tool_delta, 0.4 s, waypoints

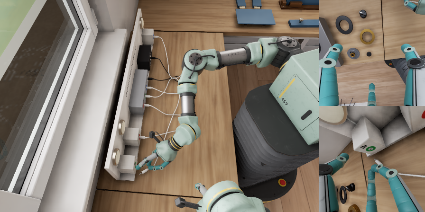R -80 913 250, -67 66 -35, 58 76 30, 39, tips 0 -67 146, 6 3 147, -7 3 147. L 115 700 45, 0 100 0, -29 0 96, 142, tips 0 82 147, 71 -41 147, -71 -41 147. Base. Camera 1690, -4 86 51, 100 4 0

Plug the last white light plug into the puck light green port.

R499501499500497497497t500500500i497500499m503499499 L500500500500500500500 B500500500
